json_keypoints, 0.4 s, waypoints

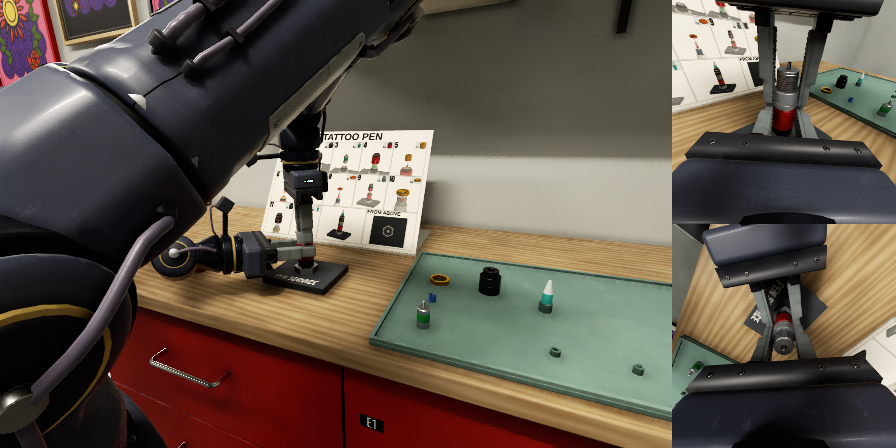R 542 -98 92, 0 0 -100, 74 67 0, 29. L 543 -99 63, 73 -68 -9, -68 -73 0, 29. Base. Camera 16 -403 288, 87 40 -29, 41 -91 -3
{"right": {"points": [541.9, -97.8, 211.6, 523.5, -114.5, 91.7, 559.9, -81.2, 91.6]}, "left": {"points": [455.0, -17.1, 73.2, 525.9, -116.3, 62.5, 559.1, -80.7, 62.7]}, "base": [0.0, 0.0, 0.000]}

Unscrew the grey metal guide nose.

{"right": {"points": [542.1, -97.7, 213.8, 539.5, -107.7, 93.8, 544.3, -88.3, 93.7]}, "left": {"points": [455.3, -17.0, 71.7, 535.9, -105.8, 60.9, 549.6, -91.2, 61.0]}, "base": [0.1, 0.7, 0.000]}
